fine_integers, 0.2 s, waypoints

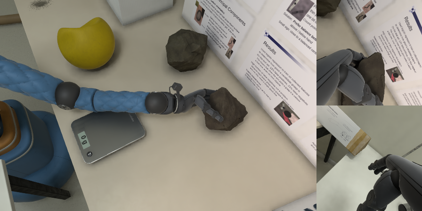R 497 21 198, 0 0 -100, 100 0 0, 96, tips 17 -13 122, 29 106 123, 6 107 125, -18 107 121. L 531 891 75, 83 55 -9, 54 -74 40, 93, tips 15 4 124, 29 -103 123, 6 -109 124, -18 -112 118. Camera 711 560 720, -40 21 -89, 48 88 -1
49740,2076,19783,22211,22212,-45,9600,1683,-1268,12194,2906,10595,12350,560,10699,12461,-1797,10678,12108,53122,89083,7458,-19574,-10773,-20426,9300,1522,390,12422,2875,-10264,12336,560,-10856,12376,-1849,-11187,11824

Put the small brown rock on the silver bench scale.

49728,2008,19785,22220,22207,-27,9600,1682,-1267,12195,2905,10594,12350,560,10697,12462,-1797,10676,12109,52851,89545,7952,-18964,-12048,-21344,7671,2221,-2726,12495,2870,-9515,12635,460,-8914,12479,-1948,-10382,12051
